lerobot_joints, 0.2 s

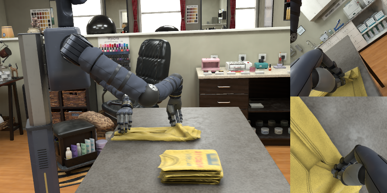R joints 51 19 -62 78 57 -87 -35, 524 -96 48, -6 -48 -87, 10 87 -49, 0, tips 14 44 124, 23 47 125, 5 52 126, -13 47 122, -27 49 109. L joints 40 34 -87 103 116 -39 -85, 258 -57 38, -22 -47 -85, 35 78 -52, 0, tips 14 -35 125, 20 -50 125, 4 -50 126, -12 -47 122, -28 -49 110. Torso joints 755. Base. Camera -47 -1482 543, 29 93 -23, 95 -30 -4
{"right_j1.pos": 51.1, "right_j2.pos": 19.3, "right_j3.pos": -62.1, "right_j4.pos": 78.4, "right_j5.pos": 56.5, "right_j6.pos": -86.9, "right_j7.pos": -34.9, "right_grip.pos": 0, "right_thumb_x.pos": 14.2, "right_thumb_y.pos": 44.0, "right_thumb_z.pos": 124.3, "right_index_x.pos": 23.0, "right_index_y.pos": 47.1, "right_index_z.pos": 124.7, "right_middle_x.pos": 4.6, "right_middle_y.pos": 51.7, "right_middle_z.pos": 126.2, "right_ring_x.pos": -12.7, "right_ring_y.pos": 47.3, "right_ring_z.pos": 122.1, "right_little_x.pos": -27.3, "right_little_y.pos": 48.7, "right_little_z.pos": 109.2, "left_j1.pos": 40.4, "left_j2.pos": 33.8, "left_j3.pos": -87.1, "left_j4.pos": 103.0, "left_j5.pos": 115.9, "left_j6.pos": -39.3, "left_j7.pos": -85.2, "left_grip.pos": 0, "left_thumb_x.pos": 14.1, "left_thumb_y.pos": -35.2, "left_thumb_z.pos": 125.3, "left_index_x.pos": 19.5, "left_index_y.pos": -49.8, "left_index_z.pos": 125.3, "left_middle_x.pos": 4.4, "left_middle_y.pos": -49.8, "left_middle_z.pos": 125.8, "left_ring_x.pos": -12.4, "left_ring_y.pos": -47.3, "left_ring_z.pos": 121.9, "left_little_x.pos": -28.0, "left_little_y.pos": -49.0, "left_little_z.pos": 109.5, "t1.pos": 754.6, "forward.pos": 0.0, "left.pos": 0.0, "turn_left.pos": 0.0}

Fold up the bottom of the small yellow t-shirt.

{"right_j1.pos": 51.6, "right_j2.pos": 17.5, "right_j3.pos": -63.6, "right_j4.pos": 76.7, "right_j5.pos": 55.1, "right_j6.pos": -87.3, "right_j7.pos": -35.0, "right_grip.pos": 0, "right_thumb_x.pos": 17.5, "right_thumb_y.pos": 65.6, "right_thumb_z.pos": 115.2, "right_index_x.pos": 19.9, "right_index_y.pos": 36.8, "right_index_z.pos": 119.9, "right_middle_x.pos": 5.0, "right_middle_y.pos": 43.2, "right_middle_z.pos": 122.1, "right_ring_x.pos": -12.7, "right_ring_y.pos": 47.7, "right_ring_z.pos": 122.0, "right_little_x.pos": -27.9, "right_little_y.pos": 48.5, "right_little_z.pos": 109.4, "left_j1.pos": 38.3, "left_j2.pos": 34.0, "left_j3.pos": -85.2, "left_j4.pos": 101.2, "left_j5.pos": 118.5, "left_j6.pos": -41.2, "left_j7.pos": -89.3, "left_grip.pos": 0, "left_thumb_x.pos": 17.0, "left_thumb_y.pos": -61.3, "left_thumb_z.pos": 115.3, "left_index_x.pos": 19.8, "left_index_y.pos": -36.3, "left_index_z.pos": 119.7, "left_middle_x.pos": 4.7, "left_middle_y.pos": -43.7, "left_middle_z.pos": 122.7, "left_ring_x.pos": -12.3, "left_ring_y.pos": -48.1, "left_ring_z.pos": 121.8, "left_little_x.pos": -27.9, "left_little_y.pos": -49.0, "left_little_z.pos": 109.5, "t1.pos": 754.6, "forward.pos": 0.2, "left.pos": 0.0, "turn_left.pos": 0.0}
